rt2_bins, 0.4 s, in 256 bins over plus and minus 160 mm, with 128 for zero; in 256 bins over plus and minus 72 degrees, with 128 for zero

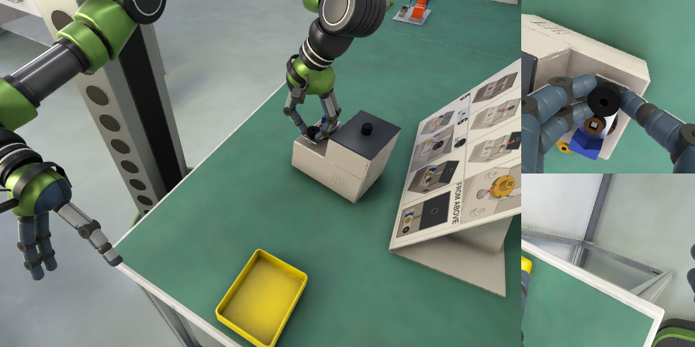R 161 -571 95, 42 -42 -80, -90 -13 -41, 126, tips 0 -75 146, 12 74 147, -12 74 147. L 462 -203 114, 17 -8 -98, -96 22 -18, 17, tips 0 17 144, 12 -18 147, -12 -17 146. Base. Camera 479 -710 522, -16 65 -74, 97 24 0

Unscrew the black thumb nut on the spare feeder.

0 128 128 128 128 128 128 0 128 128 128 128 128 128 128 128 128 129 127 128 118 139 205 249 128 128 128 128 128 128 128 128 128 128 128 128
